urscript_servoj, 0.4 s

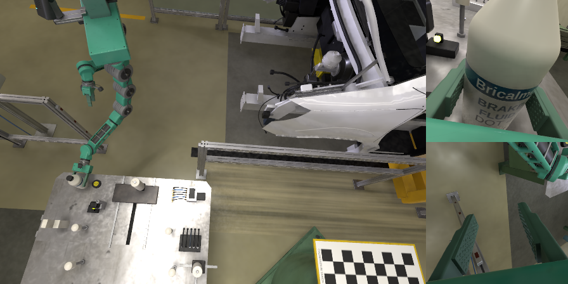R joints -61 -14 54 87 134 123 -147, 266 220 264, 27 38 -89, 21 88 44, 58. L joints 32 8 6 64 -83 -34 -74, 497 691 72, 46 87 -17, 88 -47 0, 70. Torso joints 378. Base. Camera -165 1204 1562, -19 -33 -92, -94 32 8
servoj([-1.0699, -0.2513, 0.9440, 1.5204, 2.3359, 2.1504, -2.5700]) # right
rq_move(113) # right
servoj([0.5672, 0.1314, 0.1110, 1.1113, -1.4526, -0.5851, -1.2894]) # left
rq_move(82) # left
set_torso([0.378])
set_base([0.000, 0.000, 0.0000])

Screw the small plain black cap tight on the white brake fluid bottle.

servoj([-1.0699, -0.2501, 0.9436, 1.5193, 2.3364, 2.1496, -2.5695]) # right
servoj([0.5584, 0.0457, 0.1894, 1.1986, -1.3060, -0.5994, -1.4474]) # left
rq_move(118) # left
